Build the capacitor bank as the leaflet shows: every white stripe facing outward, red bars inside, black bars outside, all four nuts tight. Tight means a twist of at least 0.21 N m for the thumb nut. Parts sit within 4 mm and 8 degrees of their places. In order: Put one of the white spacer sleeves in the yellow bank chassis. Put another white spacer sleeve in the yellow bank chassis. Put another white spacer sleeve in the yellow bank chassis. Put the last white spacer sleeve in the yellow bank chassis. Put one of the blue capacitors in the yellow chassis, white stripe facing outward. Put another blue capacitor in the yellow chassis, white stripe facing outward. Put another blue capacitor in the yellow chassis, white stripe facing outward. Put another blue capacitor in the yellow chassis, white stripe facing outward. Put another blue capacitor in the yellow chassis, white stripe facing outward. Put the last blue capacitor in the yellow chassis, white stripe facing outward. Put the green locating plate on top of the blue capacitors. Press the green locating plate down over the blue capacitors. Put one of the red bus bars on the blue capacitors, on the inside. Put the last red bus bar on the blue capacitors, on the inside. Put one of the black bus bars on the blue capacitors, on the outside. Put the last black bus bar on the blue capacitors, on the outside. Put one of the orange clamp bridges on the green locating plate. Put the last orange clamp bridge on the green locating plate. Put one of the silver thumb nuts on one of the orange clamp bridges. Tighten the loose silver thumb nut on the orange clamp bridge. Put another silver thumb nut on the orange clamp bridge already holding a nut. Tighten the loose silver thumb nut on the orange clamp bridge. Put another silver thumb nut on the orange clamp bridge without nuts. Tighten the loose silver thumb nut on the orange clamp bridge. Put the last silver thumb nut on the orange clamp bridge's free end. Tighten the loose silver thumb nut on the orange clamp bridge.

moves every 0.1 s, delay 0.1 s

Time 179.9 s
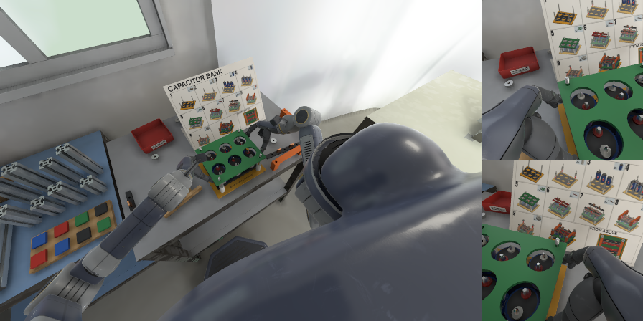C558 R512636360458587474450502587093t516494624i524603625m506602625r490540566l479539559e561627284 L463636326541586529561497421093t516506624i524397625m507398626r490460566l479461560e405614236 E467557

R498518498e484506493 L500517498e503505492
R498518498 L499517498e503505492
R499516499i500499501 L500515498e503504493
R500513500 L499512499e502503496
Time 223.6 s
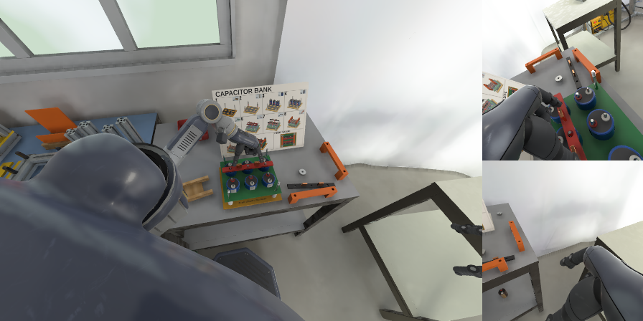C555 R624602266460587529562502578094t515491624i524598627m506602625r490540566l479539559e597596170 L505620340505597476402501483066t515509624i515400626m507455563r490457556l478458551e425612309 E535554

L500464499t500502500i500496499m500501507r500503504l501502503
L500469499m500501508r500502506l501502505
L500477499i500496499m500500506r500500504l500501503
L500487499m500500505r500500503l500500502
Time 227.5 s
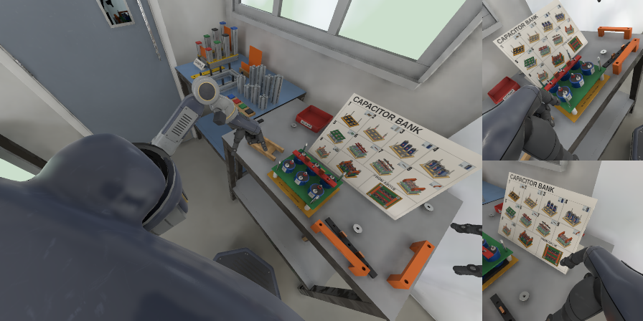C554 R624603266460587529562502578094t515491624i524598627m506602625r490540566l479539559e600596172 L506608340505597476402501483068t515510624i515397625m507457574r490459565l479461559e423605315 E535554

B502466566
B501468561
B501471556
B501474551
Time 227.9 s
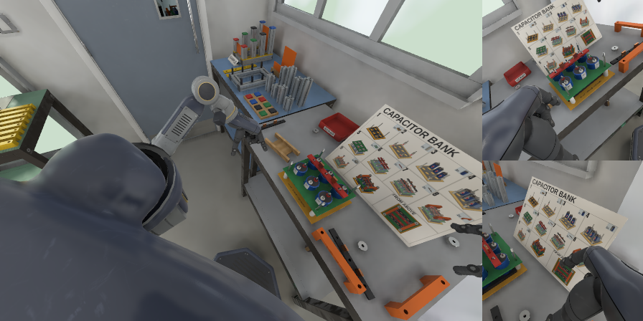C555 R624603266460587529562502578094t515491624i524598627m506602625r490540566l479539559e599596171 L505608340505597476402501483068t515510624i515397625m507457574r490459565l479461559e424605316 E535554

B501477545
B501480539
B500483533
B500486527
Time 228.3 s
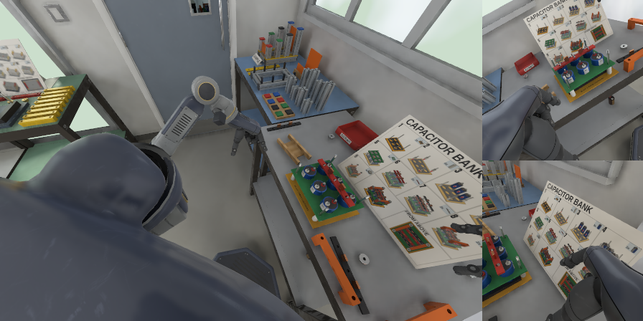C555 R624603266460587529562502578094t515491624i524598627m506602625r490540566l479539559e598596171 L505608340505597476402501483068t515510624i515397625m507457574r490459565l479461559e424605317 E535554

B500490520
B500494512
B500497505
hold
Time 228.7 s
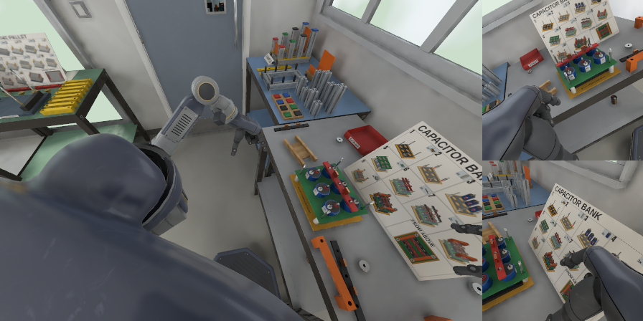C555 R624603266460587529562502578094t515491624i524598627m506602625r490540566l479539559e596596170 L505608340505597476402501483068t515510624i515397625m507457574r490459565l479461559e424605318 E535554

hold
hold
hold
hold
R499503499e501504500 L499504499e500504500
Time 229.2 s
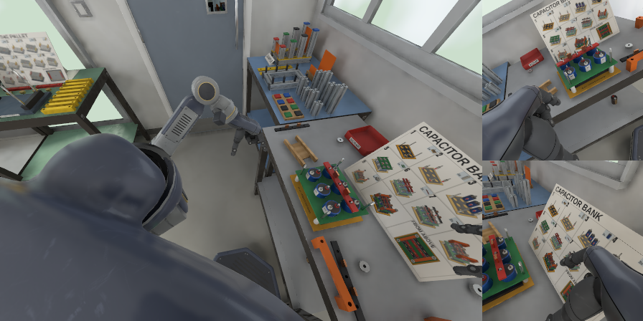C555 R624602266460587529562502578094t515491624i524598627m506602625r490540566l479539559e596596170 L506608340505597476402501483068t515510624i515397625m507457574r490459565l479461559e424605318 E535554

R499511499e501512500 L499511499e500512500
R499518500e501519501 L499518499e501519501
R499520500e501521501 L500520500e501521501
R500518499e501518500 L500518500e500518501
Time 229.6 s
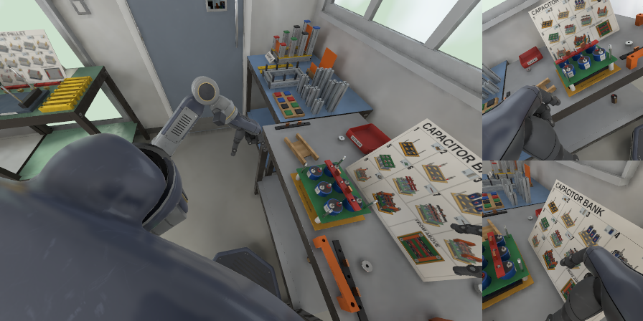C555 R624603266460587529562502578094t515491624i524598627m506602625r490540566l479539559e597598170 L505608340505597476401501483068t515510624i515397625m507457574r490459565l479461559e425606318 E535554

R500511499e501511500 L499511499e500511501
R499503499
L499499499
hold
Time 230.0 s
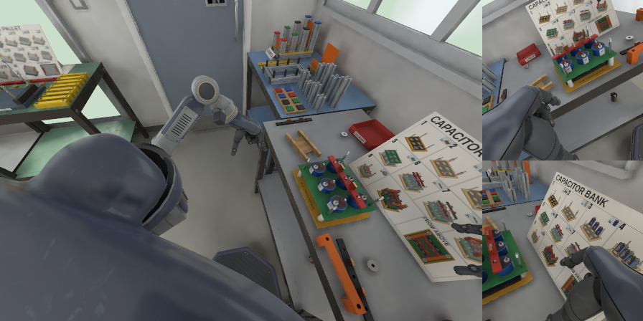C555 R624602266460587529562502578094t515491624i524598627m506602625r490540566l479539559e597596170 L505607340505597476401501483068t515510624i515397625m507457574r490459565l479461559e424604318 E535554

hold
hold
E492500
E469499
E436498
